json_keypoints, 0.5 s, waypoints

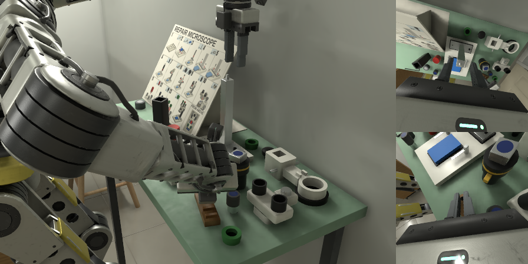R 342 -263 34, 24 66 -71, 94 -34 -1, 9. L 505 -91 251, 0 0 -100, 8 -100 0, 40. Base. Camera 78 -847 484, 36 82 -44, 92 -40 -1
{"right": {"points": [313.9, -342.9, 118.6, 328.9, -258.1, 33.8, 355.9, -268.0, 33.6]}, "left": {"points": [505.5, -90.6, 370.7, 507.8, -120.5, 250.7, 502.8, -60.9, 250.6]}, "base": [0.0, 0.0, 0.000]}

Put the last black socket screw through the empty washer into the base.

{"right": {"points": [313.7, -342.5, 130.9, 332.8, -259.3, 46.0, 351.8, -266.3, 45.9]}, "base": [-0.1, 0.0, 0.000]}
